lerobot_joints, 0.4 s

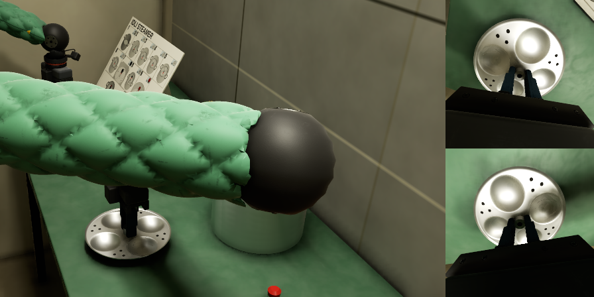R joints 93 42 -120 135 -109 69 -84, 488 -118 820, 0 0 -100, 0 -100 0, 21. L joints 64 93 -88 116 -100 68 -137, 517 625 807, 0 0 -100, 31 -95 0, 21. Torso joints 666. Base. Camera 190 -975 1485, 46 76 -46, 88 -48 7
{"right_j1.pos": 93.1, "right_j2.pos": 42.5, "right_j3.pos": -119.8, "right_j4.pos": 135.2, "right_j5.pos": -109.1, "right_j6.pos": 69.3, "right_j7.pos": -84.5, "right_grip.pos": 19, "left_j1.pos": 64.0, "left_j2.pos": 93.1, "left_j3.pos": -88.0, "left_j4.pos": 116.2, "left_j5.pos": -99.9, "left_j6.pos": 67.7, "left_j7.pos": -137.2, "left_grip.pos": 19, "t1.pos": 666.1, "forward.pos": 0.0, "left.pos": 0.0, "turn_left.pos": 0.0}

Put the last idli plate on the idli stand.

{"right_j1.pos": 98.9, "right_j2.pos": 44.1, "right_j3.pos": -116.6, "right_j4.pos": 137.7, "right_j5.pos": -101.4, "right_j6.pos": 71.7, "right_j7.pos": -85.3, "right_grip.pos": 0, "left_j1.pos": 64.0, "left_j2.pos": 93.1, "left_j3.pos": -88.0, "left_j4.pos": 116.2, "left_j5.pos": -99.8, "left_j6.pos": 67.7, "left_j7.pos": -137.2, "left_grip.pos": 0, "t1.pos": 666.1, "forward.pos": 0.0, "left.pos": 0.0, "turn_left.pos": 0.0}
